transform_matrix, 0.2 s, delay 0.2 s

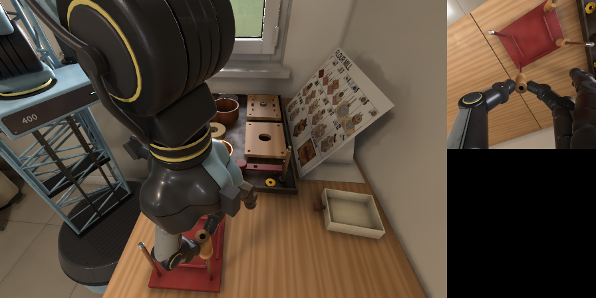R 784 -36 1049, 0 1 -100, 0 100 1, 17, tips 0 -22 175, 30 95 177, 0 18 178, -30 95 176. Camera 912 -141 1364, -46 60 -66, 81 59 -3
matrix: -1.000 0.000 0.003 0.784 0.000 1.000 0.015 -0.036 -0.003 0.015 -1.000 1.049; gripper: 0.017; thumb: 0.000 -0.022 0.175; index: 0.030 0.095 0.177; middle: 0.000 0.018 0.178; ring: -0.030 0.095 0.176

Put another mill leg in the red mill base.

matrix: -1.000 0.000 0.004 0.784 0.000 1.000 0.014 -0.037 -0.004 0.014 -1.000 1.038; gripper: 0.002; thumb: 0.000 -0.013 0.172; index: 0.030 0.094 0.177; middle: 0.000 0.001 0.171
